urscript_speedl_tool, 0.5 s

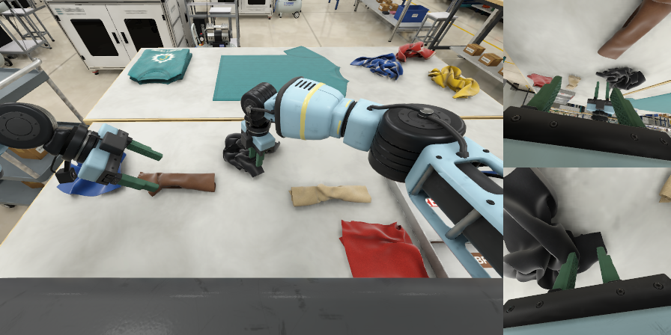R 13 484 415, -3 100 -2, 51 0 -86, 32. L -224 360 272, 66 74 12, -18 0 98, 80. Base. Head 0 52. Camera 1359, 0 79 62, 100 0 0

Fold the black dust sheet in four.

speedl(in_tool([0.000, 0.015, 0.030, 0.00, 0.00, -0.08]), a=5) # right
rq_move(192) # right
speedl(in_tool([-0.001, -0.001, 0.001, 0.00, 0.00, 0.00]), a=5) # left
rq_move(70) # left
set_base([0.000, 0.000, 0.000])
set_head([0.00, 0.00])
